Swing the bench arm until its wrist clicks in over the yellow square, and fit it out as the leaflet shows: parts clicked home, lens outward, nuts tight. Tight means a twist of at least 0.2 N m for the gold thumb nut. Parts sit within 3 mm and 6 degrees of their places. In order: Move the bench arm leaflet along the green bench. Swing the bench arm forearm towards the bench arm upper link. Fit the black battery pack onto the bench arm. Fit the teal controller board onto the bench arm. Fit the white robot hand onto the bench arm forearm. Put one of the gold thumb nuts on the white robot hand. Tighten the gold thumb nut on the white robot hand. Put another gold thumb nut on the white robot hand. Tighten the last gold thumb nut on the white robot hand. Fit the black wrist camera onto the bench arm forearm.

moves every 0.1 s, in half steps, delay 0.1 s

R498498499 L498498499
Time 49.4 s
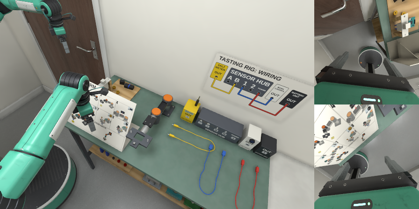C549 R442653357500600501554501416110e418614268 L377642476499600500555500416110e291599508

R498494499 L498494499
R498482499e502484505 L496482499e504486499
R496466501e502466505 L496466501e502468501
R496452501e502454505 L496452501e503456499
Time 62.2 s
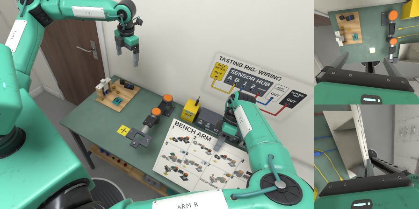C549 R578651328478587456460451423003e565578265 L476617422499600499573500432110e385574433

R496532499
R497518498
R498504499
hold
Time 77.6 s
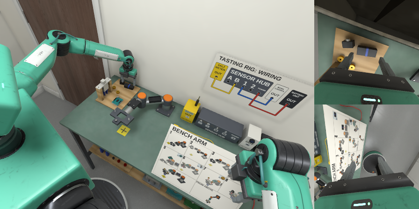C549 R574628287500600500487500401070e554599200 L469706475499600500595501469080e390616442

L498522499
L497516501
L498508499
L498504499500500500460
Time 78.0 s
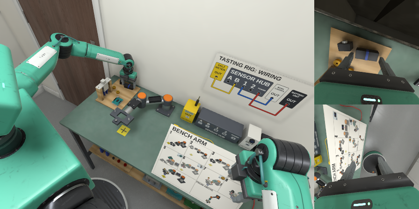C549 R574628287500600500487500401070e554599200 L469711475499600500595500469080e391619441

L498502499500500500460
L498500499501500498460
L497502501500500500490
L497502501500500500490
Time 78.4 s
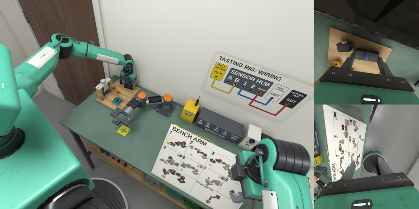C549 R574628287500600500487500401070e554599200 L469711475500600500595500469069e391619441

L497502501500500500490
hold
hold
hold
L497474498e502484501
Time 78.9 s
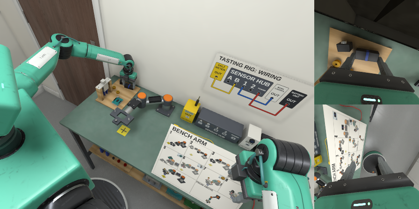C549 R574628287500600500487500401070e554599200 L469711475499600500595500468069e391619441

L499444497e494470501
L509412489501496498500e493456500
L520398473500492500500e501454498
L538404453500486500500e519452496
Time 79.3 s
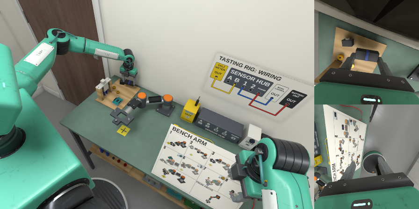C549 R574628287500600500487500401070e554599200 L471696473500600500596500471069e389610441

L558418438498480499500
L569438428498478499500
L574448422499476502500
L575450420500476500500
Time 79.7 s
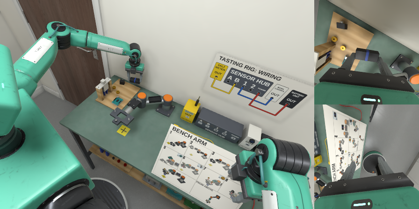C549 R574628287500600500487500401070e554599200 L485682458500600500599500487069e398602440

L575448420498476499500
L573450419498474499500e570470477
L573452419500474500500
L575458420501476498500
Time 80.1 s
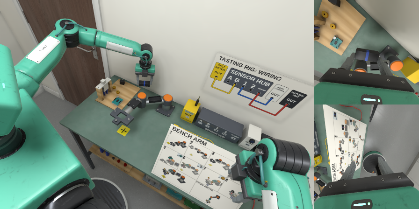C549 R574628287500600500487500401070e554599200 L502671442499600500600501506069e412596435

L574470422499476497500
L559506436498480499500
L540542454500486500500
L518560476
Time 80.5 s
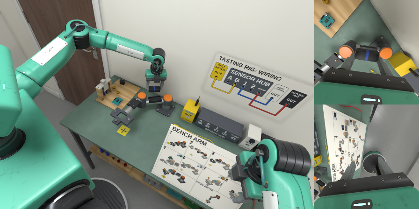C549 R575628287500600500487500401070e554599200 L515672428499600500598501520069e425596430

L504554493
L497532501498498499500
hold
hold
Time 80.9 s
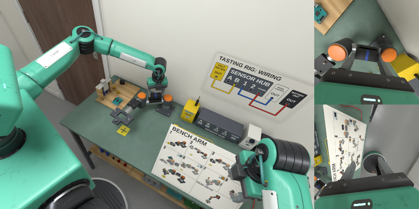C549 R574628287500600500487500401070e554599200 L516680427500600499598500522069e426601430

hold
hold
hold
L494498501
hold
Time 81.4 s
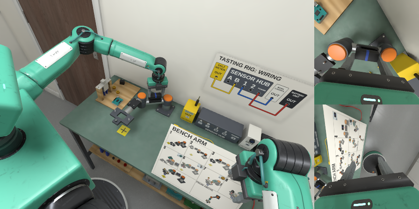C549 R574628287500600500487500401070e554599200 L516680427500600499598500522069e426601430

hold
hold
L497502501
L498506499
L498508499
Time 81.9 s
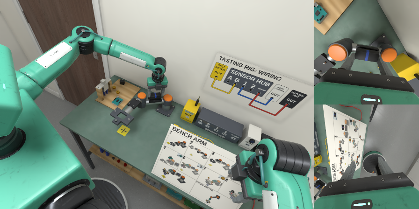C549 R574628287500600500487500401070e554599200 L516681427500600499598500522069e426601430

L497508501e508500496
L496506499e509502497
L497502498
L497504498
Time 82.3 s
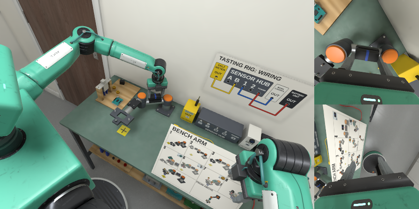C549 R574628287500600500487500401070e554599200 L516682427500600499598500522069e427601430

L496508502
L496510502
L496514502
L496518502
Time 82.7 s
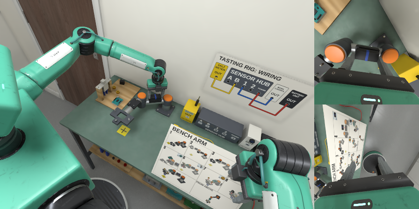C549 R574628287500600500487500401070e554599200 L516683427500600499598500522069e427602430

L496520502
L496524502
L496524502
hold
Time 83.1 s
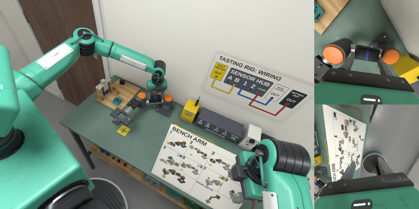C549 R574628287500600500487500401070e554599200 L516684427500600499598500522069e428603430

hold
hold
L496512502
L494504501
L494498501
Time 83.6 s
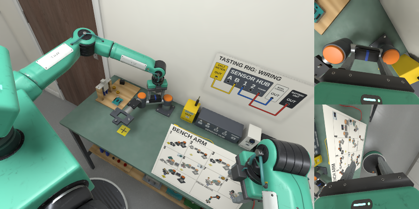C549 R574628287500600500487500401070e554599200 L516684427500600499598500522069e427603430

L494494501
hold
hold
hold
hold
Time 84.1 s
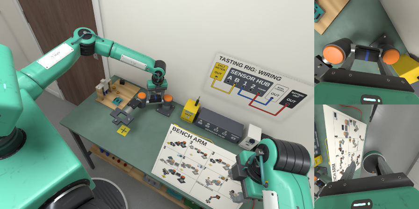C549 R574628287500600500487500401070e554599200 L516684427500600499598500522069e427602430

L496494502503500499510
L496488502503500499509
L496466499
L493444500500502500500
L472424506500510500500
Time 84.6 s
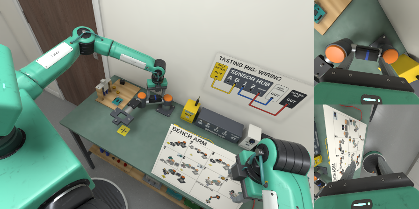C549 R574628287500600500488500401070e554599200 L516681427500600500598500522078e426601430

L445416511500518500500
L411442518500528500500e418464525
L389480522500536500497e401482530
L377506526499540502500e391500531
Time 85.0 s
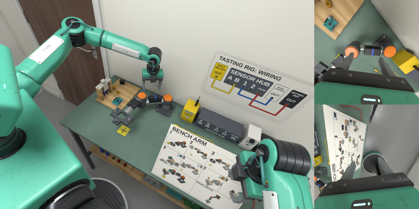C549 R574628287500600500487500401070e554599200 L503666429500600500600500506078e408591435

L377516526499540502500
L378520525499540502500
L379524523502540501500
L386536523502538501500
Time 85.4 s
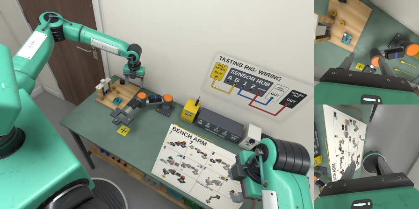C549 R574628287500600500487500401070e554599200 L477670435500600500597500476075e383595440

L395550521499534502500e412528502
L417564517499528502500e438528500
L443572510500520500500
L464578507502512501500
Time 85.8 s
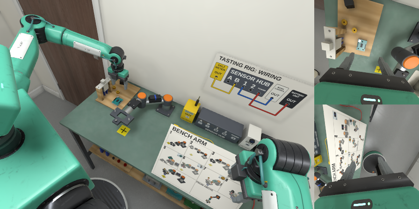C549 R574628287500600500487500401070e554599200 L458681439501600500589499454075e368601440

L476580503502506501500
L487572501500504500500
L493558500
L496534499
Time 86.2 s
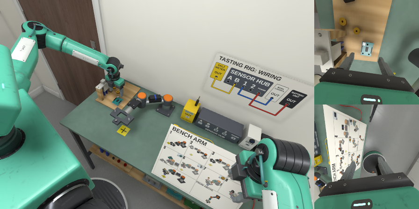C549 R574628287500600500487500401070e554599200 L453698439500600500586500450075e368608441

L498510499
hold
hold
hold
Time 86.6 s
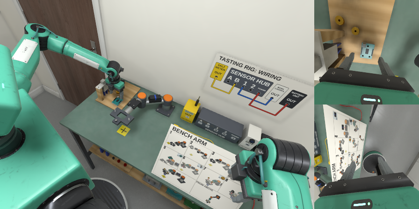C549 R574628287500600500487500401070e554599200 L453701439500600500586500450075e368608441

hold
hold
L500498500
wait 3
L497510498500500500495
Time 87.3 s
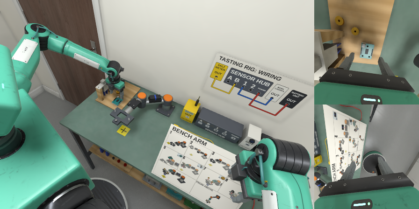C549 R574628287500600500487500401070e554599200 L454700439500600500586500450075e368608441

L498522496500498500500e513504502
L499536497
L501542498
L497542498
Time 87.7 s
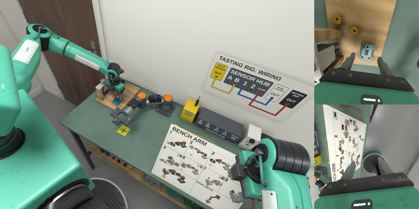C549 R574628287500600500487500401070e554599200 L454706439500600500587500451070e371611441

L496534499
L497524501
L498514499
L499508497
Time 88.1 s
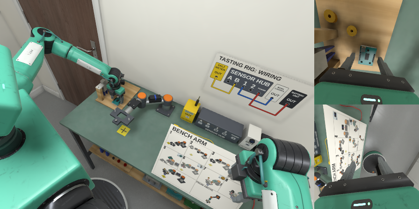C549 R574628287500600500487500401070e554599200 L454713439500600500587500451070e372614441

L498504499500500500460
L498502499500500500460
L498502499500500500460
L498502499500500500490
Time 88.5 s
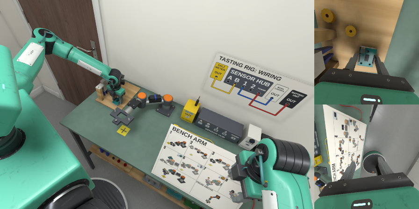C549 R574628287500600500487500401070e554599200 L454714439500600500587500451049e373614441

L498502499500500500490
L498502499500500500490
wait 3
L499472497
L506440492
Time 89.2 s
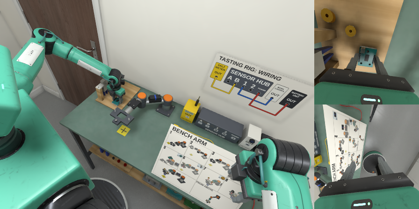C549 R574628287500600500487500401070e554599200 L454714439500600500587500451049e372613441

L521412476e508458498
L537400459e520452499
L548390450500502500500e533448498
L550392447500504500500
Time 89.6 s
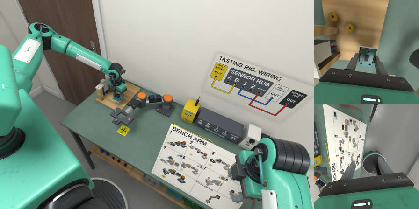C549 R574628287500600500487500401070e554599200 L458698435500600500587500451049e373606441

L550394447
L550396447499502502500
L550394447497504501500e553450489
L551398445e555450486
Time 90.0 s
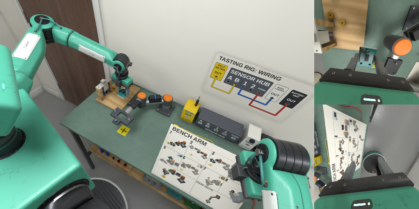C549 R574628287500600500487500401070e554599200 L471672422500600500586500448049e384593439

L556412441500502500500e560456485
L557440439500502500500e569466483
L543498454e560492489
L525552473500502500500e543522500
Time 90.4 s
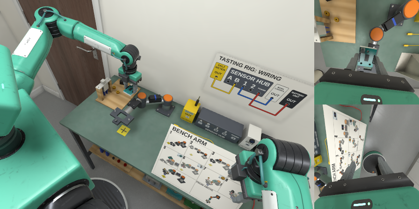C549 R574628287500600500487500401070e554599200 L483657410500600500585500447049e397586436

L507574490e528532504
L499566497
L497536498499500497500
hold
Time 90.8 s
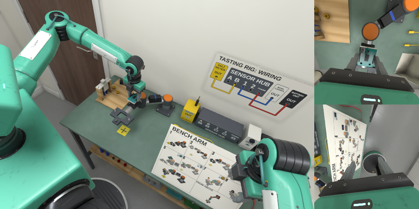C549 R574628287500600500487500401070e554599200 L486670408499600500584501446049e401591437

hold
hold
L498502503
L498506503
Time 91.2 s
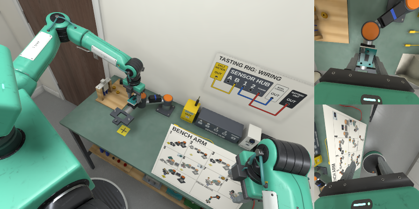C549 R574628287500600500487500401070e554599200 L486671407500600500584500446049e401592437

L496508502
L496508499
L497506498
L497504498
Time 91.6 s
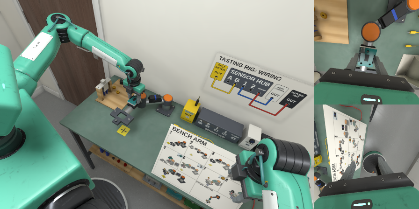C549 R574628287500600500487500401070e554599200 L485673408500600500584500446049e401593437

L497504501
L497506501
L496508499
L496510499
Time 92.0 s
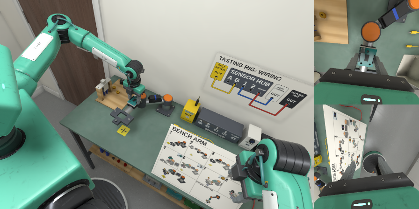C549 R574628287500600500487500401070e554599200 L485674408500600500584500446049e401594437

L497508501
hold
hold
L497502501
L497508501
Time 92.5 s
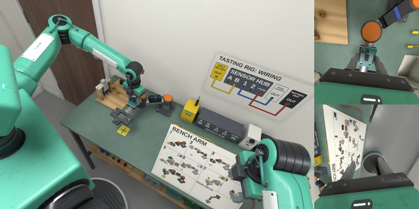C549 R574628287500600500487500401070e554599200 L485676408500600500584500446049e402594438

L497512501
L497516501
L497520501
L497522501
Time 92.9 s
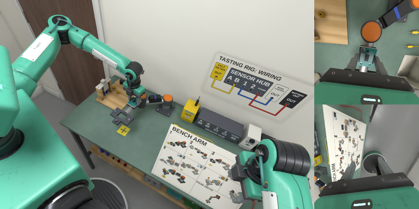C549 R574628287500600500487500401070e554599200 L485676408500600500584500446049e402595438

hold
hold
L497512501
L497504501
L497500501
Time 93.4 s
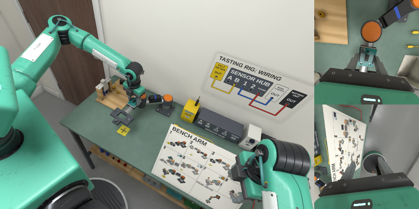C549 R574628287500600500487500401070e554599200 L485676408500600500584500446049e402595438

L497496501
hold
hold
hold
L497494501500502500511
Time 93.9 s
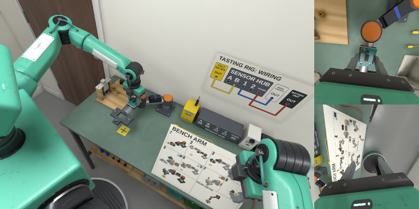C549 R574628287500600500487500401070e554599200 L485676408500600500584500446049e402595438

L497488501
L496466502500500500500
L488450507500492500500
L462450528500470500500e453474502
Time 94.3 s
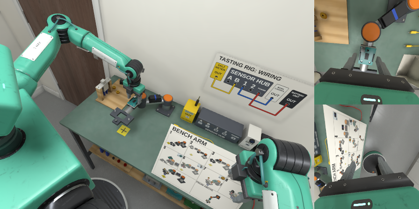C549 R574628287500600500487500401070e554599200 L485670408500600500585500448060e400592437

L434464552498446499496e422480506
L413488569498428499500e403496508
L406510577500420500500e402512507
L405520578500420500500e402518502
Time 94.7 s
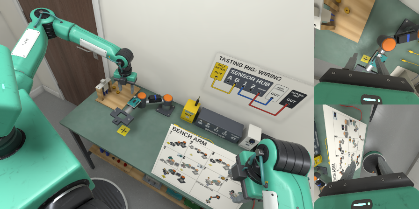C549 R574628287500600500487500401070e554599200 L471666419500600500599500486056e386590438

L409520576500422500496e406518497
L409518576500420500500e409520492
L407518575500420500500e410522488
L406518577500420500500e416526485
